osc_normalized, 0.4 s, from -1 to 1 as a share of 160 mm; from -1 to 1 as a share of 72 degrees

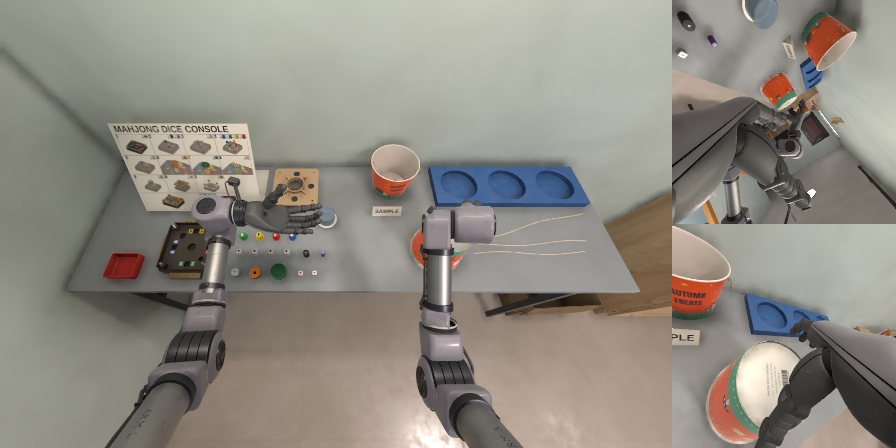R 547 -328 957, 0 0 -100, 76 -65 0, 96, tips 15 -37 107, 29 130 107, 5 130 109, -19 130 105, -44 123 85. L 550 82 1100, 0 -80 60, 0 60 80, 96, tips 15 12 123, 26 -105 124, 5 -106 125, -16 -106 122, -40 -102 103. Base. Head 0 62. Camera 224 0 1596, 47 0 -88, 0 -100 0

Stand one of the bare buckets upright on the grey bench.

[0.002, -0.001, -0.099, 0.000, 0.000, 0.000, -1.00, 0.000, 0.000, 0.000, 0.000, 0.000, 0.000, 0.000, 0.000, 0.000, 0.000, 0.000, 0.000, 0.000, 0.000, 0.000, 0.000, 0.000, 0.000, 0.000, 0.000, 0.000, -1.00, 0.000, 0.000, 0.000, 0.000, 0.000, 0.000, 0.000, 0.000, 0.000, 0.000, 0.000, 0.000, 0.000, 0.000, 0.000, 0.000, 0.000, 0.000, 0.000, 0.000]
